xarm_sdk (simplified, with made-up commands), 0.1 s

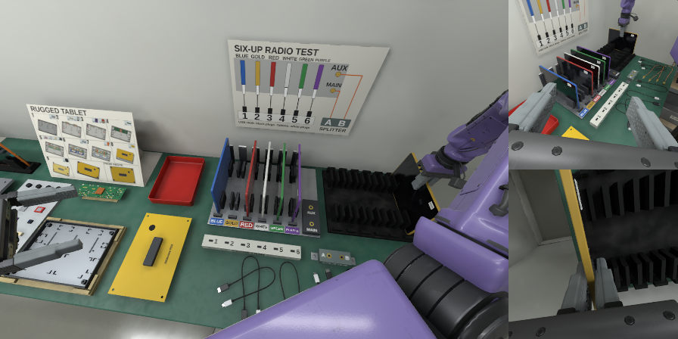R 274 -676 954, 0 0 -100, 48 88 0, 12. L 384 219 1185, 13 -93 -33, -98 -7 -17, 94. Base. Head -21 52. Camera 121 -29 1527, 57 -22 -79, -36 -93 0
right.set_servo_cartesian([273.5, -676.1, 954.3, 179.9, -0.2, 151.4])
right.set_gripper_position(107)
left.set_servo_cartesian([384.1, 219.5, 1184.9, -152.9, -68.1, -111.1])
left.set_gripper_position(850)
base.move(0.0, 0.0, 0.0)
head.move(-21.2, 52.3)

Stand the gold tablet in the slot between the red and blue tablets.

right.set_servo_cartesian([275.1, -672.0, 1009.3, 179.9, -0.1, 151.5])
right.set_gripper_position(1)
left.set_servo_cartesian([383.6, 221.3, 1184.8, -152.7, -68.1, -111.3])
